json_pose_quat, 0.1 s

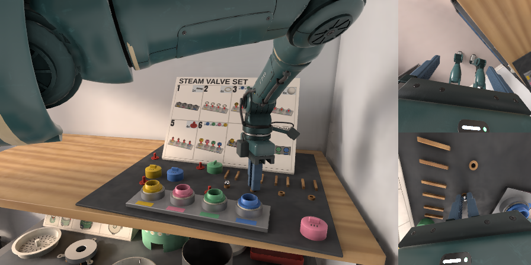R 287 -606 847, 0 0 -100, -99 13 0, 13. L 398 124 1057, 0 0 -100, 0 -100 0, 110. Base. Camera -245 -308 1141, 93 -27 -26, -28 -96 -1
{"right": {"position": [0.287, -0.606, 0.847], "rotation": [0.003, -0.658, 0.753, 0.000], "gripper": 0.013}, "left": {"position": [0.398, 0.124, 1.057], "rotation": [0.000, 1.000, 0.000, 0.000], "gripper": 0.110}, "base": [0.000, 0.000, 0.000]}

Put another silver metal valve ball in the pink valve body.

{"right": {"position": [0.287, -0.603, 0.859], "gripper": 0.010}}
